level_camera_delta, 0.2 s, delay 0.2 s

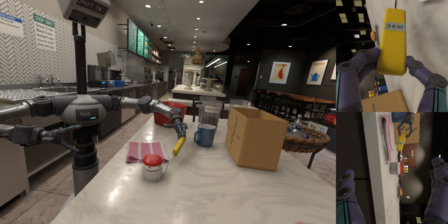R -322 255 544, 98 10 17, 10 -99 2, 83, tips 0 -50 96, 8 49 97, -8 49 97. L 76 237 579, 13 31 -94, 2 95 31, 26, tips 0 19 96, 8 -18 96, -8 -18 95. Camera 1176, 2 22 97, 100 -8 0

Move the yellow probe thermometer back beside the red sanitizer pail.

R500500500t500500500i500500500m500500500 L492501505499509500485t500470483i500525487m500524490
